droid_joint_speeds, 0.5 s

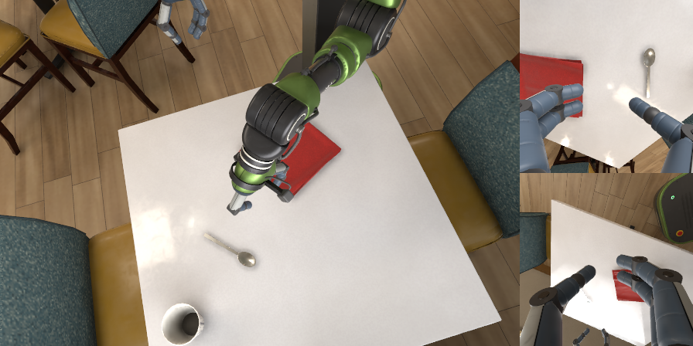R joints -20 4 141 -30 -97 -155, 470 -150 275, 23 -3 -97, -91 35 -23, 26, tips 0 -23 146, 12 21 147, -12 21 147. L joints -5 31 84 7 -76 170, 701 157 175, -1 0 -100, 96 -27 -1, 54, tips 0 36 135, 12 -35 137, -12 -36 138. Torso joints 607. Camera 886 342 879, -29 -27 -92, -48 87 -10

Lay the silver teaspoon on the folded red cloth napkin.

[0.00, 0.00, 0.00, 0.00, 0.00, 0.00, 0.79, 0.000, 0.000, 0.000, 0.000, 0.000, 0.000, 0.000, 0.000, 0.000, -0.04, 0.64, -1.03, -0.02, 0.40, 0.01, 0.81, 0.000, -0.023, 0.000, 0.000, 0.022, 0.001, 0.000, 0.023, 0.000, 0.000]
